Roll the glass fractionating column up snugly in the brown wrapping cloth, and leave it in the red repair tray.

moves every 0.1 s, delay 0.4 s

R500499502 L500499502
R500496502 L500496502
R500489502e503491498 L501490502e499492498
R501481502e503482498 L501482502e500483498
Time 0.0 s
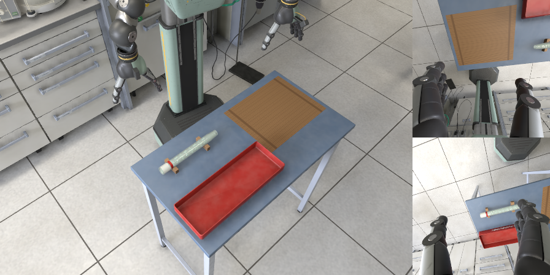C552 R445707456501600500586499550126t500425645i523574647m500574647r477574647e407623521 L572699515500600501413500450126t500576645i523426647m500426647r477426647e585617591

R501476502e503478498 L500477502e500479497
R500479502e502480497 L500479502e499481497
R500484502e502485497 L500485502e500485497
Re502493497
L501499501
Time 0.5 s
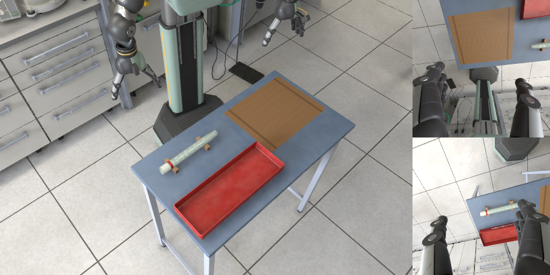C552 R445700456501600500586499550126t500425645i523574647m500574647r477574647e407617522 L572692515500600501414500450126t500576645i523426647m500426647r477426647e585611591

hold
hold
hold
B501499500
B505495503
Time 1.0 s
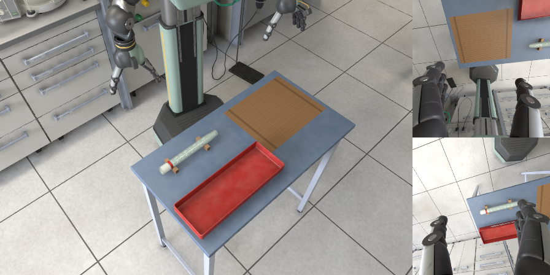C552 R445696456501600500586499550126t500425645i523574647m500574647r477574647e407613521 L572689515500600501414501450126t500576645i523426647m500426647r477426647e585607591

B512487507
B520478511
B528470514
B535463518
B540458521
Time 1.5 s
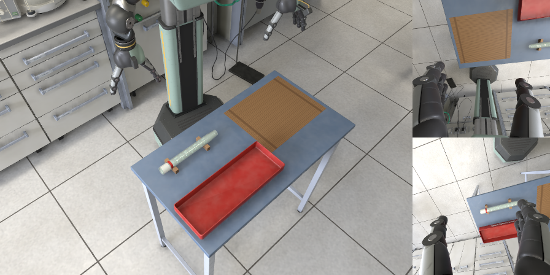C552 R446695454501600500586499551126t500425645i523574647m500574647r477574647e407613517 L573688514500600500414500449126t500576645i523426647m500426647r477426647e585607588

B543454523
B544454523
B544454523
B543455523
B540458521
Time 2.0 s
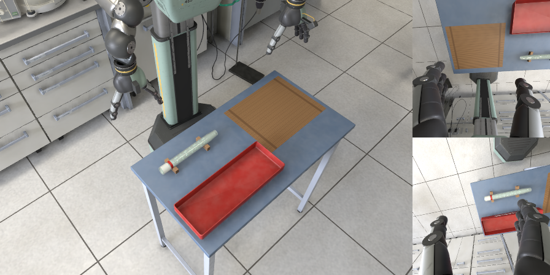C552 R450696423501600500582499557126t500425645i523574647m500574647r477574647e407613485 L572689492500600501418501443126t500576645i523426647m500426647r477426647e579607568

B535463518
B528470515
B521477512
B513485508
B505494503
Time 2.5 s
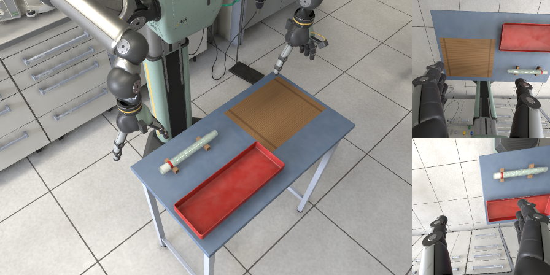C552 R458697390501600501577499564126t500425645i523574647m500574647r477574647e410613448 L574689468500600501423501437126t500576645i523426647m500426647r477426647e575607546

hold
R500498503
hold
hold
hold
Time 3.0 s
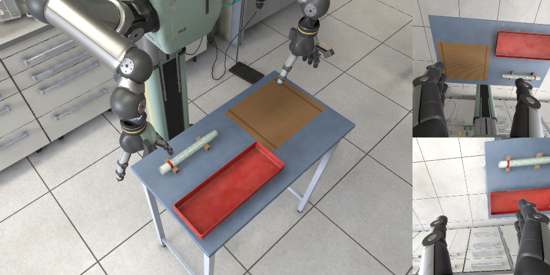C552 R461696381501600500576499565126t500425645i523574647m500574647r477574647e411612438 L575688462500600501424500435126t500576645i523426647m500426647r477426647e575606540

hold
hold
hold
hold
hold
